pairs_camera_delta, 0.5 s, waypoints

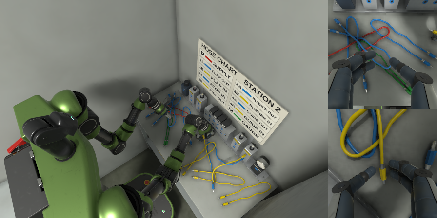R 260 187 1340, 10 58 81, -99 13 3, 24, tips 0 -21 145, 12 20 147, -12 20 147. L 37 24 1320, 48 22 85, 48 74 -47, 25, tips 0 21 145, 12 -21 147, -12 -21 147. Base. Camera 1277, -10 -52 -85

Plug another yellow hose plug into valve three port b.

R: position x=+0 y=+0 z=+1 rotation rx=+0.1 ry=+0.0 rz=+0.0 grip=-10 thumb thumb_x=+0 thumb_y=+4 thumb_z=+0 index index_x=+0 index_y=-5 index_z=+0 middle middle_x=+0 middle_y=-5 middle_z=+0 | L: position x=+0 y=+0 z=+0 rotation rx=+0.0 ry=+0.0 rz=+0.0 grip=-1 thumb thumb_x=+0 thumb_y=+1 thumb_z=+0 index index_x=+0 index_y=-1 index_z=+0 middle middle_x=+0 middle_y=-1 middle_z=+0 | base forward=+0 left=+0 turn_left=+0.0
